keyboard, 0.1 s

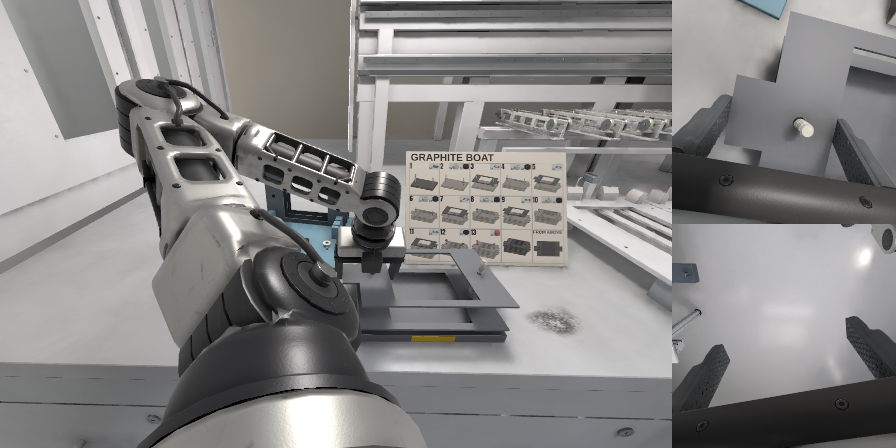R 243 236 -603, 0 100 0, -23 0 97, 110. L 59 339 435, 0 92 39, 100 0 -1, 92. Base. Head 77 28. Camera 1259, 0 47 88, 100 0 0

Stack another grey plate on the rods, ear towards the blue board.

L> f12 x10
